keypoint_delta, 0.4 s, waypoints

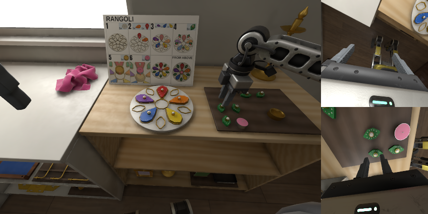R 243 327 357, 0 100 0, -1 0 -100, 32. L -258 120 120, 0 100 0, 98 0 18, 110. Base. Head -10 46. Camera 383, 0 72 69, 100 0 0

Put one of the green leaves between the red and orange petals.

R503503499499500500500499500 L500500500 B500500500 E501500
